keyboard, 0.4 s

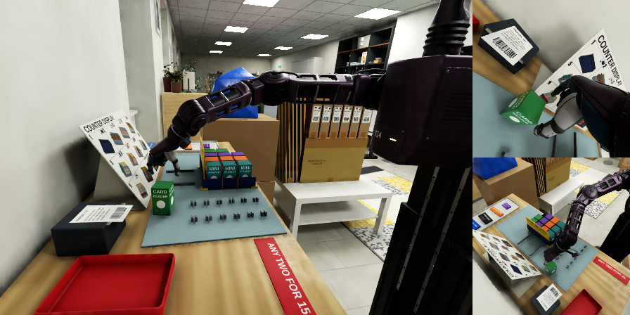R -204 255 627, 1 98 20, -100 0 4, 43, tips 13 1 105, 12 77 106, 5 36 63, -9 34 55, -18 33 49. Base. Camera 386, 1 30 95, 100 -4 0

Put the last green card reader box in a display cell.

> a1 f5 s9 q2 x1
